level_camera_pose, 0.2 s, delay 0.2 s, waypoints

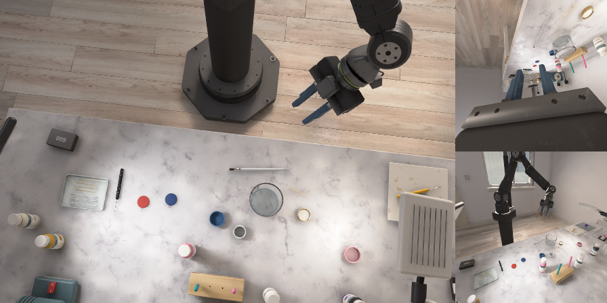R 152 809 284, -57 77 -29, 48 2 -88, 34. Camera 1007, -2 97 23, 100 2 0
R538702321443577471548502412034

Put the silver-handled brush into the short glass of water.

R533726305426567490511497401034
